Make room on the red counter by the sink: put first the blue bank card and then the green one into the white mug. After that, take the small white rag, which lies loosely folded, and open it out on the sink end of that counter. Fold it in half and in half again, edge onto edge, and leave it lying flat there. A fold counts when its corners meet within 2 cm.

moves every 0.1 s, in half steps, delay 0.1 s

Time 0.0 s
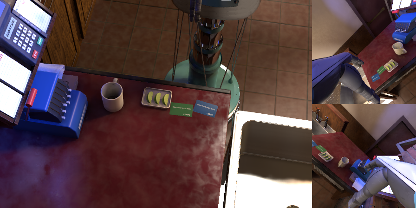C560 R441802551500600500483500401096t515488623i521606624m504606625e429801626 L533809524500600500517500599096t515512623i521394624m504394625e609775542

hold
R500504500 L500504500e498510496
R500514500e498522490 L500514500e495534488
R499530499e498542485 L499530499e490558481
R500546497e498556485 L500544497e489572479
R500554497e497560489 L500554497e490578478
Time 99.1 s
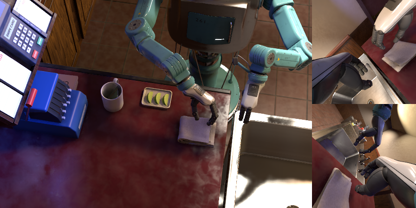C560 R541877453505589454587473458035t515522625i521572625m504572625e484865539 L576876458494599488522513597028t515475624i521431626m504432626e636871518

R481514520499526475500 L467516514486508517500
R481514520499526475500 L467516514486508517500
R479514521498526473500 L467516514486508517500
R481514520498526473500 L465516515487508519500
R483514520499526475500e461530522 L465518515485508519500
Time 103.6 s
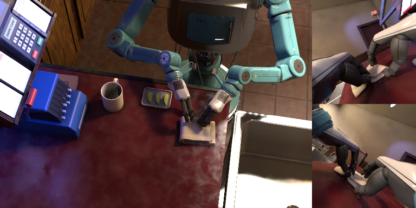C560 R530893465525575439507436423036t515521625i521572625m504572625e462901555 L542895460448575460525558577000t516464625i522449626m502450625e634904525

hold
hold
hold
hold
L500500500
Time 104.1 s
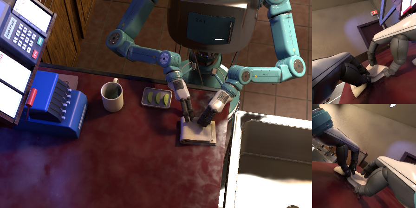C560 R530893465525575439507436423036t515521625i521572625m504572625e462901555 L542895460448575460525558577000t516464625i522449626m502450625e634904525

L501492502
L501486502
hold
L498494501
hold
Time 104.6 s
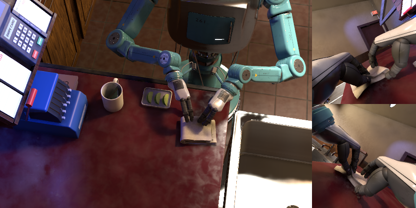C560 R530893465525575439507436423036t515521625i521572625m504572625e462901555 L542893460448575460525558577000t516464625i522449626m502450625e634903525

hold
hold
L499500498t504464482i497523488m503510494
L499498496t502479491i498510495m502502497
Lt500498498i500493500m501492499
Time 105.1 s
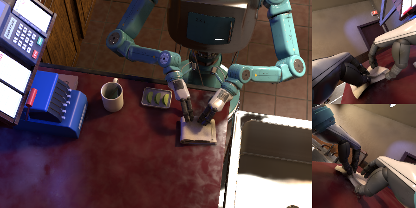C560 R530893465525575439507436423036t515521625i521572625m504572625e462901555 L542893460448575460525558577000t516463625i521449626m503450625e634903525

L499496496t499505500i500490500m501489500
Lt499507500i500490499m501489500
L499496496t499507500i500492499m501492501
L499494496t500503500i500497500m500498501
L499490496i500500501m500501500
